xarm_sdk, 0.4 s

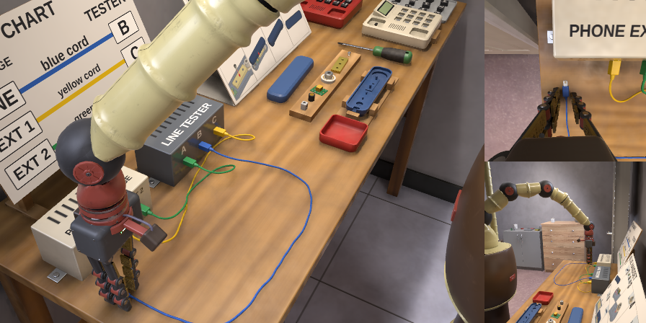R 634 405 24, 0 0 -100, -1 -100 0, 24. Camera 254 766 716, 33 -68 -66, -90 -45 1
arm.set_servo_cartesian([634.1, 405.2, 24.2, 179.8, 0.1, -0.7])
arm.set_gripper_position(155)

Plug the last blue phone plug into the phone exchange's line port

arm.set_servo_cartesian([634.0, 404.9, 24.1, 179.8, 0.1, -0.7])
arm.set_gripper_position(0)
